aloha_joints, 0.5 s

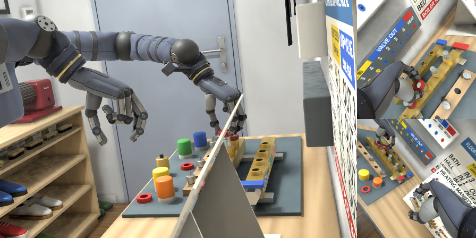R joints 98 69 -96 133 -118 67 -121, 458 -220 214, 0 1 -100, 98 20 0, 40, tips 15 19 124, 24 74 125, 7 74 125, -10 40 66, -22 39 59. L joints 81 33 -89 85 65 -52 29, 640 89 126, 0 0 -100, -87 50 0, 27, tips 15 -24 125, 23 -66 125, 6 -67 125, -10 -43 56, -22 -41 51. Torso joints 755. Base. Camera 688 -990 399, -15 97 -21, 98 12 -14
[1.405, 0.577, -1.549, 1.491, 1.142, -0.903, 0.510, 0.28, 0.015, -0.024, 0.125, 0.023, -0.066, 0.125, 0.006, -0.067, 0.125, -0.010, -0.043, 0.056, -0.022, -0.041, 0.051, 1.704, 1.211, -1.667, 2.329, -2.058, 1.177, -2.115, 0.42, 0.015, 0.019, 0.124, 0.024, 0.074, 0.125, 0.007, 0.074, 0.125, -0.010, 0.040, 0.066, -0.022, 0.039, 0.059, 0.755, 0.000, 0.000, 0.000]

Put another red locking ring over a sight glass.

[1.368, 0.567, -1.585, 1.472, 1.101, -0.845, 0.532, 0.12, 0.015, -0.035, 0.123, 0.023, -0.061, 0.124, 0.006, -0.062, 0.123, -0.011, -0.042, 0.056, -0.021, -0.041, 0.052, 1.704, 1.211, -1.668, 2.330, -2.059, 1.177, -2.115, 0.42, 0.015, 0.019, 0.124, 0.024, 0.075, 0.125, 0.007, 0.074, 0.124, -0.010, 0.041, 0.066, -0.021, 0.039, 0.059, 0.755, 0.000, 0.000, 0.000]
